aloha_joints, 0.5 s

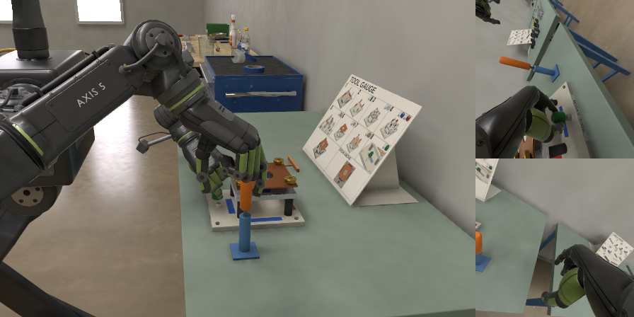R joints 83 87 -52 122 78 -91 47, 394 -400 247, 1 0 -100, 97 -26 1, 41, tips 15 9 124, 15 85 126, 7 44 74, -10 40 66, -22 39 60. L joints 77 25 -91 125 37 -68 23, 406 -36 58, 45 13 -88, -27 96 0, 10, tips 15 -29 124, 15 -63 125, 7 -45 62, -10 -42 56, -22 -42 51. Torso joints 392. Base. Camera 318 -952 517, 14 92 -37, 99 -14 2
[1.348, 0.443, -1.583, 2.176, 0.647, -1.191, 0.401, 0.10, 0.015, -0.029, 0.124, 0.015, -0.063, 0.125, 0.007, -0.045, 0.062, -0.010, -0.042, 0.056, -0.022, -0.042, 0.051, 1.455, 1.526, -0.913, 2.136, 1.365, -1.593, 0.813, 0.42, 0.015, 0.009, 0.124, 0.015, 0.085, 0.126, 0.007, 0.044, 0.074, -0.010, 0.040, 0.066, -0.022, 0.039, 0.060, 0.392, 0.000, 0.000, 0.000]

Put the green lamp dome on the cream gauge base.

[1.341, 0.448, -1.589, 2.157, 0.646, -1.165, 0.381, 0.00, 0.016, -0.046, 0.119, 0.018, -0.047, 0.120, 0.007, -0.045, 0.062, -0.011, -0.043, 0.056, -0.022, -0.042, 0.051, 1.455, 1.529, -0.914, 2.136, 1.366, -1.590, 0.811, 0.42, 0.014, 0.009, 0.124, 0.015, 0.085, 0.125, 0.007, 0.044, 0.074, -0.010, 0.040, 0.066, -0.021, 0.039, 0.060, 0.392, 0.000, 0.000, 0.000]
